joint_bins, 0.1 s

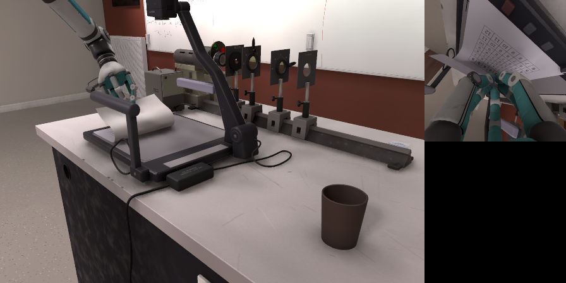R joints 13 66 62 -34 78 65, 614 -270 115, -45 -45 -77, 51 -84 20, 10, tips 0 -12 147, 11 -4 147, 8 10 147, -8 11 146, -12 -3 147. Torso joints 871. Camera -420 -603 379, 94 6 -35, 6 -100 -2

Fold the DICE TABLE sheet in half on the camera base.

128 127 129 130 125 128 12 128 128 128 128 128 128 128 128 128 128 128 128 128 128 128 128
